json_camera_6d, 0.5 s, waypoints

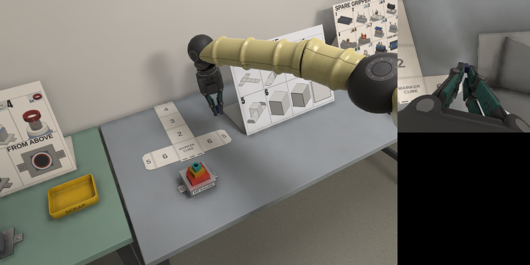R 67 -90 962, 25 71 66, 96 -25 -9, 9. Camera 656, -6 -75 -66
{"arm": {"position": [0.067, -0.090, 0.962], "rotation": [-0.100, -0.656, 0.748, 0.963, -0.253, -0.093], "gripper": 0.009}}

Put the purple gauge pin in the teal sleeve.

{"arm": {"position": [0.045, -0.089, 0.854], "rotation": [-0.546, -0.545, 0.637, 0.823, -0.491, 0.285], "gripper": 0.000}}
